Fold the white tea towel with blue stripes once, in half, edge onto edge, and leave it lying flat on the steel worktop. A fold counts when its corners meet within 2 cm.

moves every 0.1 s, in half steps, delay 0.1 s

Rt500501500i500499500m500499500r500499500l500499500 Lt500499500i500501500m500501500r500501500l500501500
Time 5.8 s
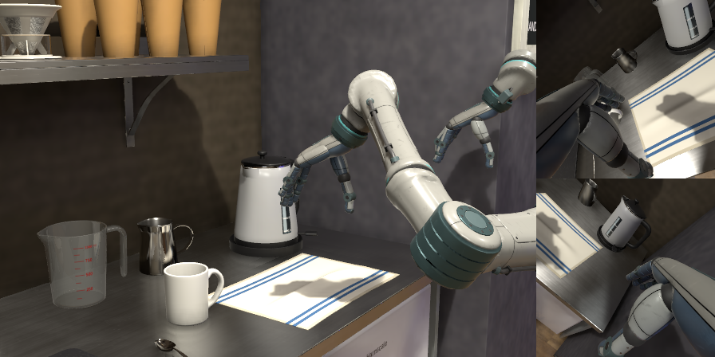C511 R609561619499600500414500551093t515490622i521603619m504605623r487605619l472601598e718519614 L526569551500600499586499449093t515510622i521397619m504395623r487394619l472398598e563562462

R487504499t500512500i500489503m500488500r500488500l500492504 L494504502t500488500i500511503m500512500r500512500l500508504
R466510496 L484510505500502500500
R441516494500502500500t500511500i500492502m500489500r500489500 L471520510t500489500m500512500r500511500
R420522491500504500500t500511500i500492502m500489500r500490499l501495502 L460526512500502500500t500488500i500509502m500511500r500510500l500505502
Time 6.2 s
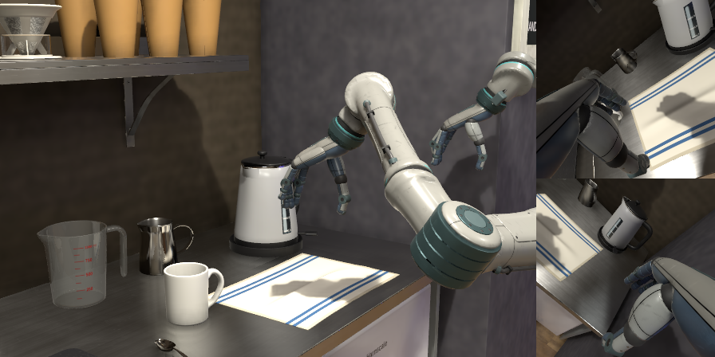C511 R604563619499600500414500551079t515500622i521594622m504595623r488594620l472595602e714518615 L524571552500600499586500448079t515500622i521406622m504406623r488405620l472405602e563562462

R407528489500504500500t500505500i500492501m500500499r500491500l501492503 L456530512500504500500t500495500i500508501m500499500r500509500l501508503
R402530490500504500500t501511500i500487501m500498500r500493500l501492503 L454532514t500490500i500513501m500501500r500508500l501508503
R400530489501504502500t500501500i500494500m500495500r500496500l500501500 L457534514503504501500t500500499i500505500m500505500r500503500l500499500
R400532489501504502500i500498500m500495500l500498501 L458538513t500500499m500505500r500502500l500502501
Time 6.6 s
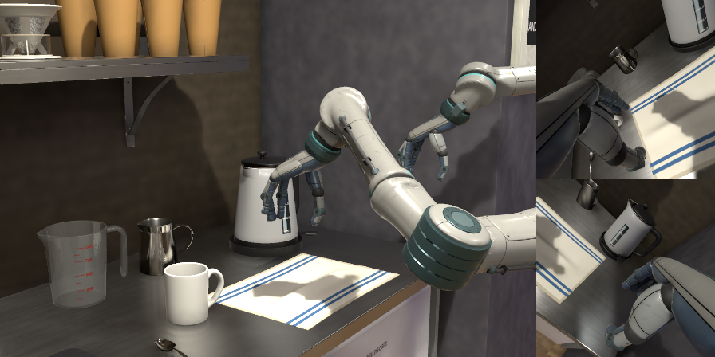C511 R584568616500600499416501554062t515510622i521583623m504590623r488585620l473587605e695518613 L515578555500600499584499446061t515490622i521418623m504409623r488415620l473413605e561563465

R401536488501504502500t500499500m500495500l500498501 L462542511501504502500t500501500m500505500l500502501
R402540490501504502500t500502500m500497500 L466546510m500503500
R408548491501504502500t500507499i500496500 L472550509500504500500t500498501
R414556492501504502500t501520497i499489500m500494499 L478552507t500493499i500504500m500503499
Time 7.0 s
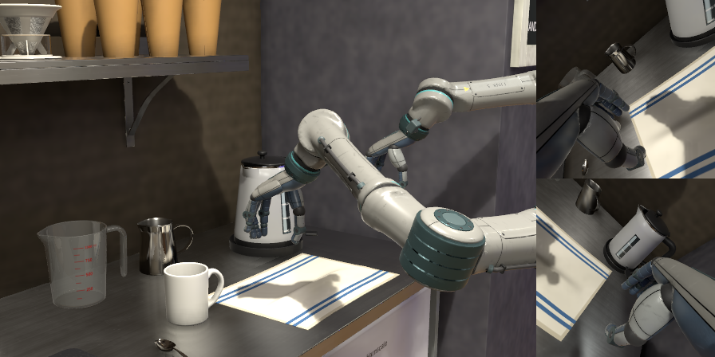C511 R562577614501600500417501556058t515510622i521583623m504584623r488584619l472585605e672523608 L507587558500600499583499444059t515490622i521417623m504416623r488416620l473415605e560564466

R423566493501504502500t500505499i500497500m500498500 L483552507503504501500t501480497i499511500m500506499
R433578493501504502500t500496500i500504500m500501500 L486554504t500499500i500499500m500500499
R446582495501504502500 L487552502501504502500i500496500m500498501
R455580496 L489550502m500497501
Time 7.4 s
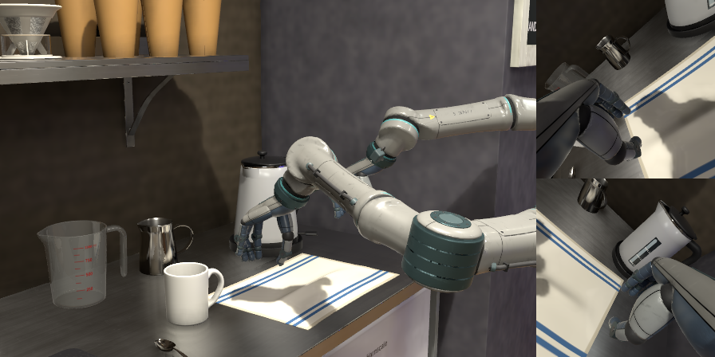C511 R546592612501600500419501559050t515517621i521580623m504582623r488584619l472585606e655536602 L503599559500600500581500441045t516481621i521422623m504419622r488416620l473415605e560565466

R467566500501502502500 L492540503500502500500
R477552498 L494530502
R487530499501502502500 L497516502
L500506500
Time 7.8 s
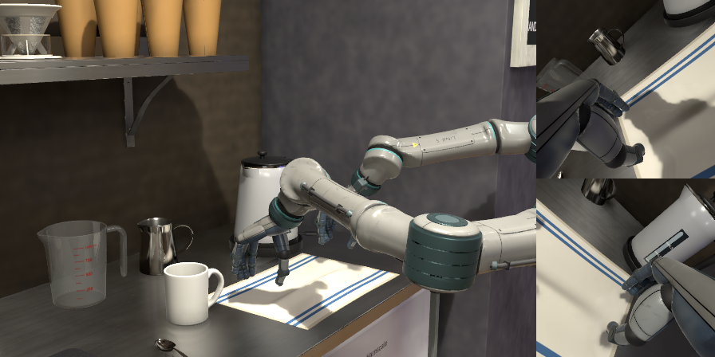C511 R540605612501600500420501560055t515513622i521583623m504583623r488584619l472585606e647547598 L501607559500600499580499440055t515487622i521417623m504417623r488416620l473415605e560565466

hold
hold
hold
R499512503 L501510502
